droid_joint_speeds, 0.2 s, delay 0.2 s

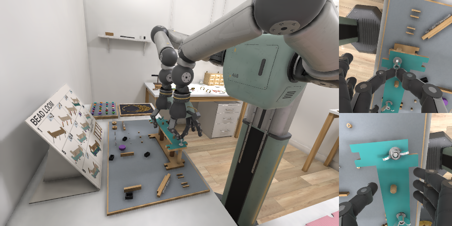R joints 107 41 -117 128 -69 1 -1, 406 -182 110, 0 1 -100, -100 8 0, 61, tips 0 -41 145, 23 39 146, 0 38 147, -23 39 147. L joints 108 9 -109 108 -69 17 10, 414 -6 145, -9 1 -100, 100 3 -9, 0, tips 0 10 145, 23 -78 145, 0 -6 146, -23 -78 145. Torso joints 756. Camera 720 466 456, -43 -82 -37, -90 43 9

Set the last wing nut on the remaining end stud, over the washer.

[0.00, 0.00, 0.00, 0.00, 0.00, 0.00, 0.00, 0.51, 0.000, 0.000, 0.000, 0.000, 0.000, 0.000, 0.000, 0.000, 0.000, 0.000, 0.000, 0.000, -0.01, -0.01, -0.01, 0.00, 0.00, -0.02, 0.00, 1.00, 0.000, 0.000, 0.000, 0.000, 0.000, 0.000, 0.000, 0.000, 0.000, 0.000, 0.000, 0.000, 0.000]
